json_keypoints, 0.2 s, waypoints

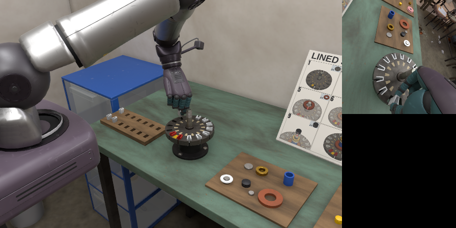R 539 43 116, 10 22 -97, -45 -86 -24, 5, tips 15 32 124, 16 60 126, 6 45 63, -10 43 56, -22 41 51. Base. Camera -128 -538 592, 64 60 -48, 66 -75 -6
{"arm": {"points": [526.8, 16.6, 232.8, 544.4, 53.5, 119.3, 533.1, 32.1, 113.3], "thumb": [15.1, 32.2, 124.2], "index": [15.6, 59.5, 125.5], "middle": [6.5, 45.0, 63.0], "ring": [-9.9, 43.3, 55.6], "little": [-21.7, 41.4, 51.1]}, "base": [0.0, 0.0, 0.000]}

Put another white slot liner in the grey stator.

{"arm": {"points": [527.8, 17.0, 228.1, 544.3, 51.8, 114.0, 535.2, 34.6, 109.2], "thumb": [16.3, 45.5, 120.2], "index": [17.9, 44.9, 120.5], "middle": [6.4, 44.9, 62.9], "ring": [-10.0, 43.6, 55.4], "little": [-21.0, 40.5, 51.2]}}
